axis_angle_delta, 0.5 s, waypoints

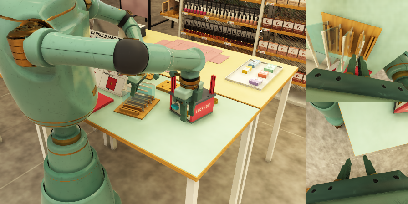R 507 -130 223, 0 0 -100, 61 80 0, 37. L 270 242 96, -24 10 -97, -39 -92 0, 9. Base. Camera 437 -1048 831, -5 85 -52, 100 5 0

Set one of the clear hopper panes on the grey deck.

right position: 0.0 0.0 0.0
left position: 0.0 0.0 0.6; rotation: -0.14 -0.98 0.13 0.1; gripper: 0.0
base: 0.0 0.0 0.0
